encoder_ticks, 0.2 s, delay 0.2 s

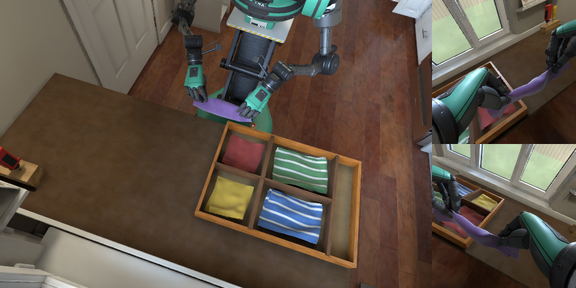R joints 13 29 -22 123 28 -64 33, 476 -79 904, 11 38 -92, 97 15 18, 0, tips 15 35 127, 22 51 126, 3 50 127, -13 48 122, -28 49 109. L joints 12 27 -22 123 26 -66 33, 473 75 904, 10 -37 -92, -97 15 -17, 0, tips 16 -34 126, 21 -49 125, 3 -49 126, -13 -47 121, -27 -49 109. Torso joints 279. Base. Camera 1106 152 1764, -46 -11 -88, -37 93 7
2197,2378,1794,3442,2367,1319,2423,0,15,35,127,22,51,126,3,50,127,-13,48,122,-28,49,109,2190,2356,1798,3448,2346,1300,2421,0,16,-34,126,21,-49,125,3,-49,126,-13,-47,121,-27,-49,109,279,0,0,2048

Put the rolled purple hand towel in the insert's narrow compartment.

2198,2377,1793,3442,2365,1317,2423,0,16,58,121,21,43,123,4,44,124,-13,48,122,-28,50,109,2189,2357,1799,3448,2348,1301,2420,0,16,-50,120,20,-42,123,4,-44,123,-12,-47,122,-28,-49,109,279,-8,101,2032
